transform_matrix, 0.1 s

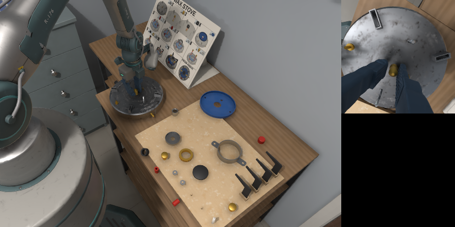R 509 211 65, 0 0 -100, 100 6 0, 22. Camera 70 -460 893, 43 45 -78, 72 -69 -1
matrix: -0.057 0.998 0.002 0.509 0.998 0.057 -0.001 0.211 -0.001 0.002 -1.000 0.065; gripper: 0.022

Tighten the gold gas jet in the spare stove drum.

matrix: -0.263 0.965 0.001 0.508 0.965 0.263 -0.002 0.213 -0.002 0.001 -1.000 0.065
